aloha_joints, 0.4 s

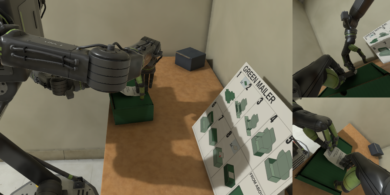R joints 82 21 -98 89 97 -54 -29, 446 21 892, 1 -15 -99, -4 99 -15, 52, tips 15 14 124, 21 80 126, 4 80 125, -12 80 122, -28 82 109. L joints -14 16 -54 120 -91 -65 89, 366 69 900, 83 6 -56, -54 -20 -82, 0, tips 15 -37 123, 20 -47 125, 4 -50 125, -13 -47 121, -27 -49 109. Torso joints 442. Base. Camera 365 -867 1422, 10 85 -52, 99 -10 2
[-0.240, 0.279, -0.938, 2.089, -1.583, -1.128, 1.554, 0.00, 0.015, -0.037, 0.123, 0.020, -0.047, 0.125, 0.004, -0.050, 0.125, -0.013, -0.047, 0.121, -0.027, -0.049, 0.109, 1.437, 0.364, -1.707, 1.546, 1.689, -0.936, -0.512, 0.54, 0.015, 0.014, 0.124, 0.021, 0.080, 0.126, 0.004, 0.080, 0.125, -0.012, 0.080, 0.122, -0.028, 0.082, 0.109, 0.442, 0.000, 0.000, 0.000]

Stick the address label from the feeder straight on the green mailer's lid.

[-0.241, 0.280, -0.938, 2.089, -1.584, -1.128, 1.554, 0.00, 0.016, -0.047, 0.120, 0.020, -0.039, 0.121, 0.004, -0.048, 0.123, -0.013, -0.046, 0.121, -0.027, -0.049, 0.109, 1.354, 0.394, -1.670, 1.530, 1.742, -0.818, -0.626, 0.54, 0.015, 0.014, 0.124, 0.021, 0.080, 0.125, 0.004, 0.081, 0.126, -0.012, 0.081, 0.122, -0.028, 0.083, 0.109, 0.442, 0.000, 0.000, 0.000]
